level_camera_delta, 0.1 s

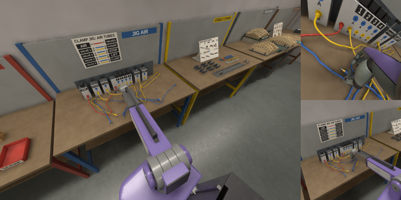R -254 810 791, -6 100 -7, -4 7 100, 4, tips 18 31 103, 18 64 104, 6 36 86, -9 31 78, -18 32 70. Base. Camera 838, 0 73 68, 100 0 0

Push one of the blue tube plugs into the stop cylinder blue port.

R474515500495499500503t500499501i500502501m500501501r500500500l500500501
